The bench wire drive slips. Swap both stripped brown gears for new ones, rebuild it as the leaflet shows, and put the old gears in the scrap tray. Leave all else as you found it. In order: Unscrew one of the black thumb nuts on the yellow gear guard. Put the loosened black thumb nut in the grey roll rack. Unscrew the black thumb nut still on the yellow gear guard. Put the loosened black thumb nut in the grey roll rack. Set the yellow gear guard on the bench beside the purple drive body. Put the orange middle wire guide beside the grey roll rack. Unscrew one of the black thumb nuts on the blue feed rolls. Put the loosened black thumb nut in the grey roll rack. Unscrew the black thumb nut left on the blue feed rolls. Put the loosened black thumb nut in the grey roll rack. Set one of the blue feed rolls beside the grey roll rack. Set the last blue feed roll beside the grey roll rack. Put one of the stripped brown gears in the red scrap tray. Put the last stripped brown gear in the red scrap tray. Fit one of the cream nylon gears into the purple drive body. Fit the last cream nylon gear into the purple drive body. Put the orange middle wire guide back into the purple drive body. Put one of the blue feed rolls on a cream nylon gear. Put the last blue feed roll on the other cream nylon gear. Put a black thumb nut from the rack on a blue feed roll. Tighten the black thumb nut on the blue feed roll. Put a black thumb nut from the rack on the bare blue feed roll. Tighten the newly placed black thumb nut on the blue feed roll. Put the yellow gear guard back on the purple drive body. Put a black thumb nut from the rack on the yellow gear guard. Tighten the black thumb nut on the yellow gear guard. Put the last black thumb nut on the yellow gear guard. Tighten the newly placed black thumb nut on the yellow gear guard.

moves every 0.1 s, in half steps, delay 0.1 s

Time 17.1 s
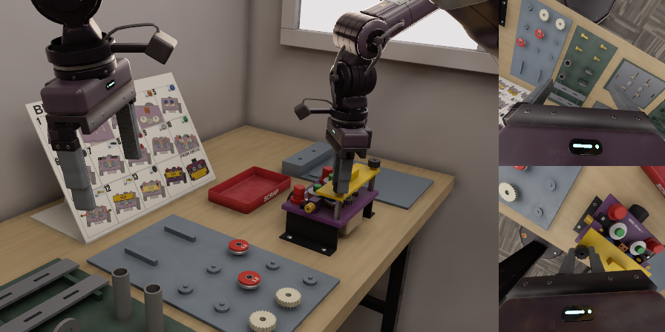C522 R550603477500600500478500598026e611497499 L464562388511599509477511403110e500478321

R503502499500386500500e496504500
R503502499500386500500
R503500499500386500500
R503500499500386500500
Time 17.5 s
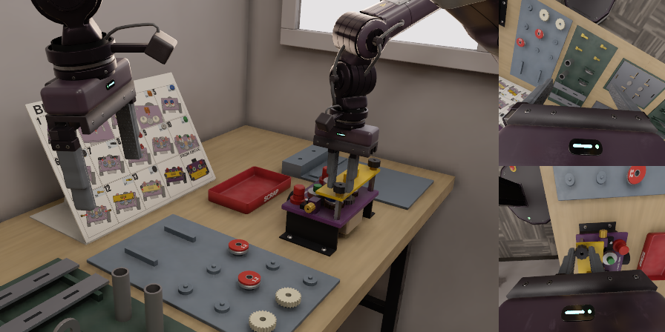C522 R550603477500600500411500545026e611497499 L464562388511599509477511403110e500478321

R504500500500394500500
R504500500500434500500
R504500500500478500500
hold
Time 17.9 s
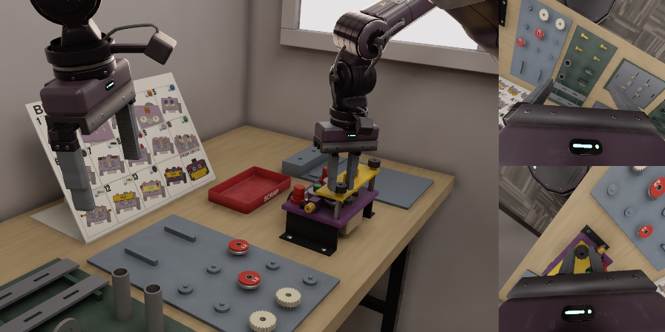C522 R550603477500600500403500474026e610494498 L464562388511599509477511403110e500478321

hold
R503500499500502500515
R503502499500504500508
R503502499500508500500
R503502499500518500500
